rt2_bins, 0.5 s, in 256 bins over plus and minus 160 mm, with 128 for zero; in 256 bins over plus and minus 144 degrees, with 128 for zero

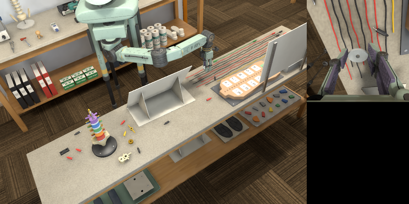R 232 616 837, 0 0 -100, 96 30 0, 44. Base. Camera 1717 347 2039, -70 -7 -71, 2 99 -11

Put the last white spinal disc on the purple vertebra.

0 162 40 177 128 128 119 167 128 128 128
